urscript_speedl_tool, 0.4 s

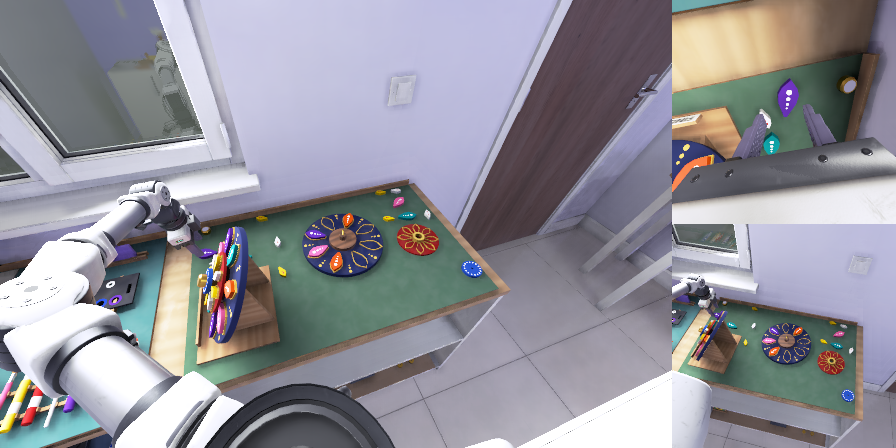R -418 610 520, 7 98 17, -37 -13 92, 52. Base. Camera 1439, 0 71 71, 100 0 0

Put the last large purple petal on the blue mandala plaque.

speedl(in_tool([0.006, 0.032, 0.033, 0.29, 0.20, 0.63]), a=5)
rq_move(134)
set_base([0.000, 0.000, 0.000])
